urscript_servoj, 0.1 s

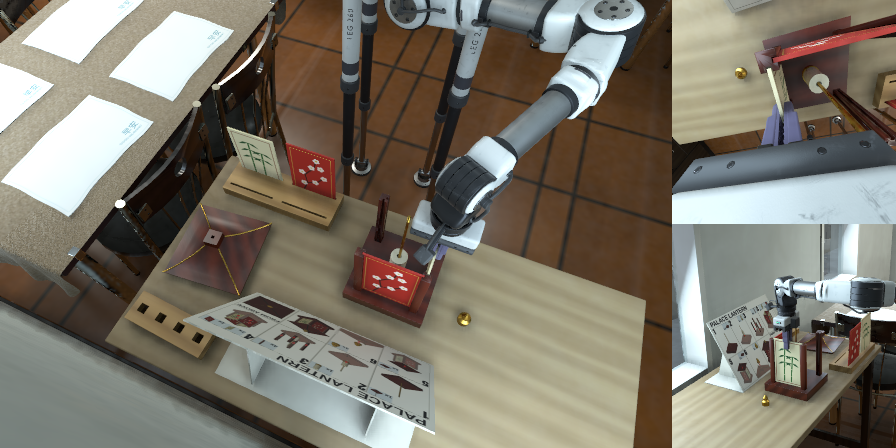R joints -68 102 95 107 80 82 -27, 706 124 200, 0 0 -100, -19 -98 0, 3. Torso joints 680. Base. Camera 1076 29 929, -47 -13 -88, -21 98 -3
servoj([-1.1918, 1.7783, 1.6646, 1.8735, 1.3975, 1.4237, -0.4648])
rq_move(247)
set_torso([0.680])
set_base([0.000, 0.000, 0.0000])

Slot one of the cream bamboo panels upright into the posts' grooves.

servoj([-1.1939, 1.7728, 1.6727, 1.8782, 1.4058, 1.4160, -0.4679])
rq_move(254)
